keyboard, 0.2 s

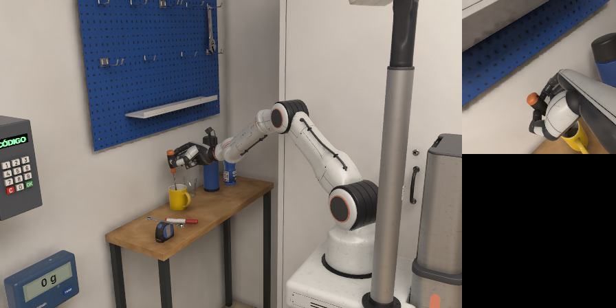R -272 540 1768, -92 36 -17, -20 -5 98, 13, tips 25 42 154, 25 90 156, 9 64 89, -14 61 79, -31 59 73. Camera 762, -1 28 96, 100 2 0

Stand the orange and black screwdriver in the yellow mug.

> a3 f27 s2 x13
